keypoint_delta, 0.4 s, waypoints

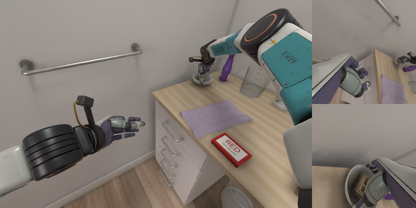R 276 387 731, 10 99 -2, 18 0 98, 93, tips 17 -16 119, 22 110 116, 4 111 120, -13 109 118, -28 100 99. L -55 306 282, 88 32 36, 48 -48 -74, 16, tips 15 -32 122, 21 -63 123, 3 -63 123, -12 -64 119, -27 -65 108. Camera 1204, 0 63 77, 100 0 0

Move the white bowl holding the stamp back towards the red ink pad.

R504476464t497511503i500489504m500493502r501496502 L501500500502497496498502502t500500500i500500500m500500501r500500500l500500500
